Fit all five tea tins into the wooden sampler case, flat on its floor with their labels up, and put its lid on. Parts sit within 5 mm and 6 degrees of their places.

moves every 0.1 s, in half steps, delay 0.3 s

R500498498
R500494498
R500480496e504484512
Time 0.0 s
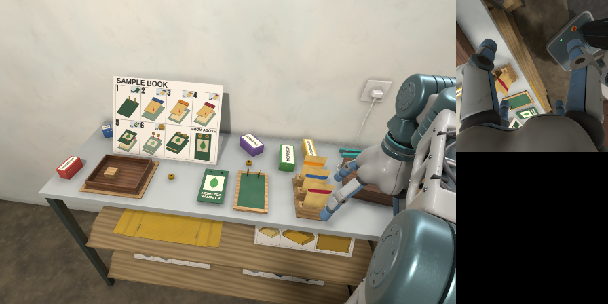C540 R577609331500600500403500476160t500407658i593500658m500593658r407500658e545553266

R500464498e502466512
R502450498e500456514
R500442498e498456516
R500444498e500458516
R500452498e506460516
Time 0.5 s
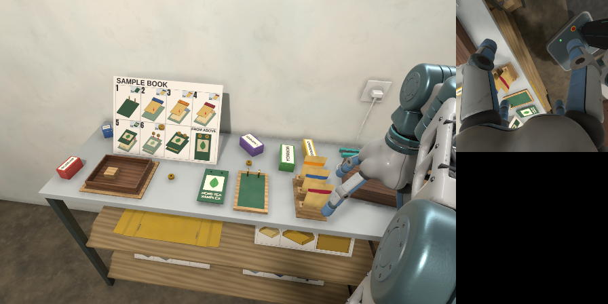C540 R577604331500600500403500476160t500407658i593500658m500593658r407500658e545549266

R502456498e508460516
R502456498e508460516
R500460498e508460514
R500470498e512462512
Re510480512
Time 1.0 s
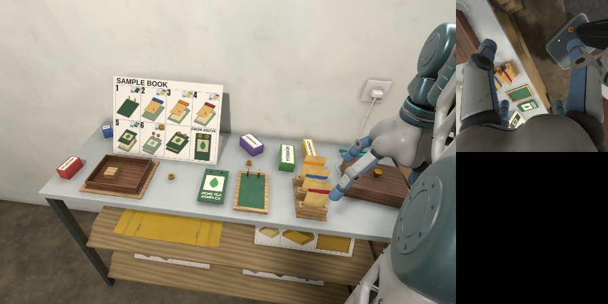C540 R577591331501600499403500476160t500407658i593500658m500593658r407500658e544537266

R500498496
hold
hold
hold
B500500504
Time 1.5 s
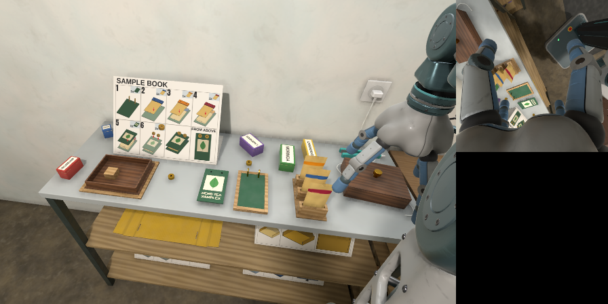C540 R577587331500600500403500476160t500407658i593500658m500593658r407500658e545530265

B500500513
B500500526
R498496500 B500500539
B499500551
B499500561
B499500568
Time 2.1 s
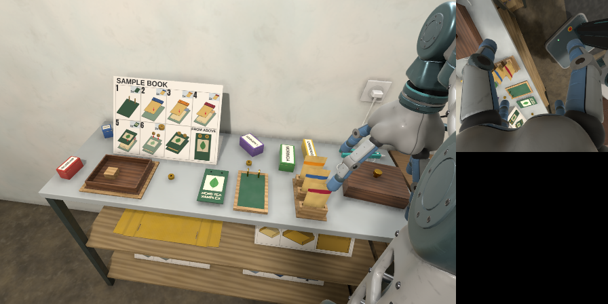C540 R574587333500600500404500473160t500407658i593500658m500593658r407500658e544530267

B500500572
R500498498 B501500574
B501500574
B501500572
R474500497 B501500569
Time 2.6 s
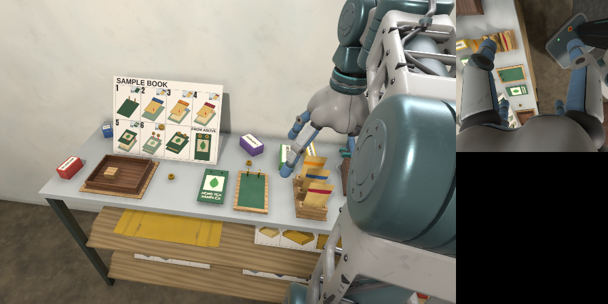C540 R549587347500600500413500451160t500407658i593500658m500593658r407500658e535530275

B500500564
B500500556
B500500546
B500500536
R494508494 B500500524
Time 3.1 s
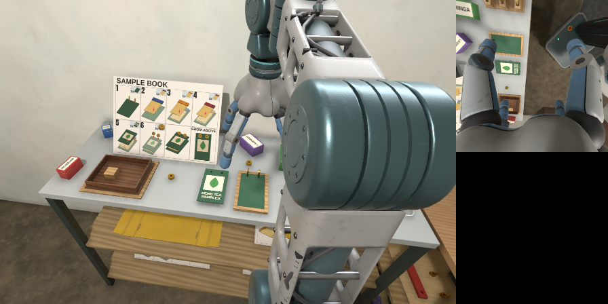C540 R515585355500600500429500429160t500407658i593500658m500593658r407500658e522530282

R500510494 B500500511
R504512496 B505500506
R500512496500500500500e494500514 B518500514
B533500528
B545501540
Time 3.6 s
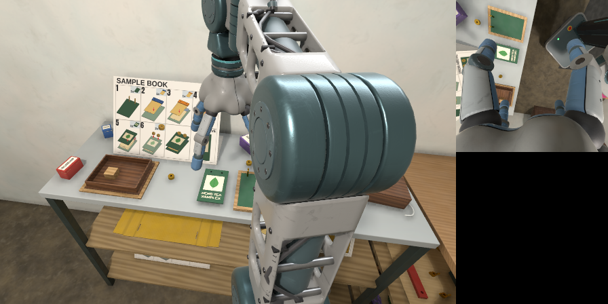C540 R501585355500600500439500421160t500407658i593500658m500593658r407500658e516530284

R494506498 B552502546
B553502546
B549502541
B540501533
B526501521
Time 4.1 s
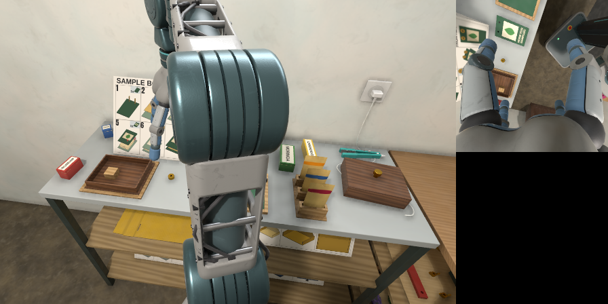C540 R471586365499600499448499415160t500407658i593500658m500593658r407500658e494530296

B511500508
R510506496 B503500496
B503500486
R506506500 B505500478
R494504496 B507500472
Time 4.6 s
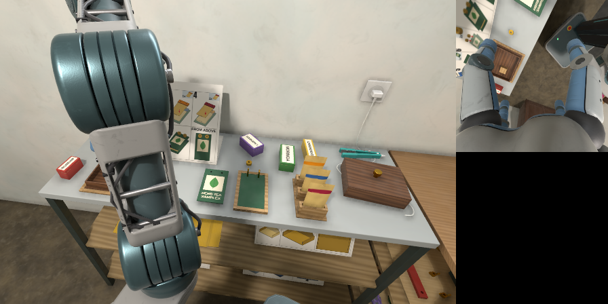C540 R440586371501600499458499409160t500407658i593500658m500593658r407500658e472530305

R490502490 B509500466
B511500459
R504510498 B512499452
B514499445
B516499441
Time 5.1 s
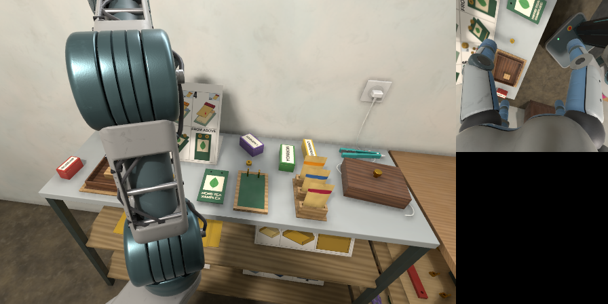C540 R449586375500600500450500413160t500407658i593500658m500593658r407500658e474530307

B518499437
B519499432
B520499427
B521499423
B521499421
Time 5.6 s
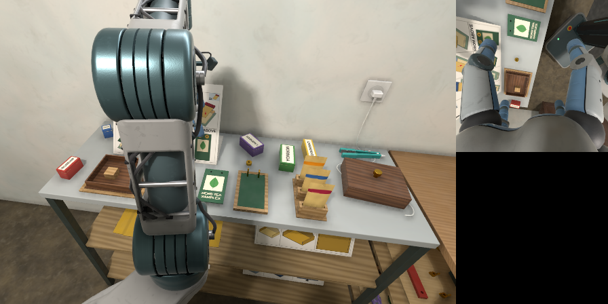C540 R470586382500600499432499426160t500407658i593500658m500593658r407500658e478530309

B521498420
B522498419
B522498420
B522498421
R498506496 B522498422
